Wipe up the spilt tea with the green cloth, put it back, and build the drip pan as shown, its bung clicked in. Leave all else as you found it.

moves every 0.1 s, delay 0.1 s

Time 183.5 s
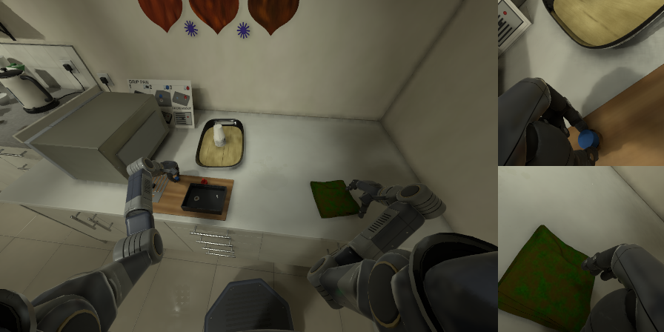C549 R603640329500600500500500600096t515488623i521604625m504606625r487607622l472604602e555629264 L408666376500600500489500401009t515471625i515437626m506457574r490460566l479461560e429615278 E494549

Lt501486496i502515495
Lm500500497r500500497
Lm500500497r500500497l501499498
Lm500500497l501499498
Lm500500497r500500497l501499498
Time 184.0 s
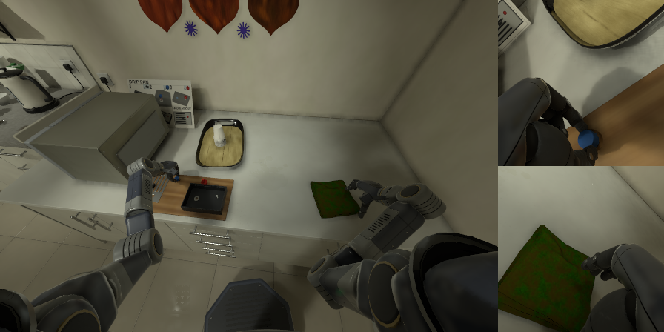C549 R603640329500600500500500600096t515488623i521604625m504606625r487607622l472604602e555629264 L408666376500600500489500401008t515469624i515438626m506456570r490460562l479460556e429615278 E494549

Lm500500497r500500497l500500498
L500494499
L500483499m500500497r500499497l500500498
L503471496
L508463491
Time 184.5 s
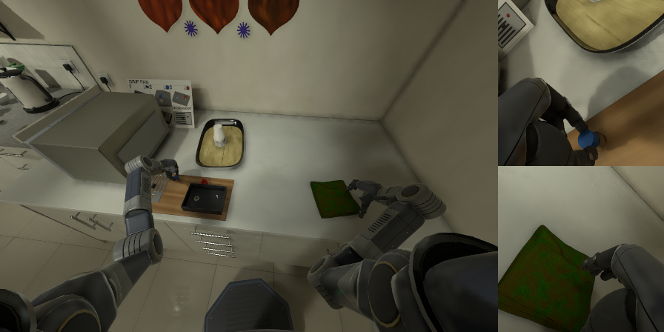C549 R603640329500600500500500600096t515488623i521604625m504606625r487607622l472604602e555629264 L408661376500600500489500401008t515470624i515438626m507456565r490460558l479460553e429615278 E494549

L518468483m500499498r500499499l500499499
L529481473
L536493467
L538498465r499499499l500499499
L537501465
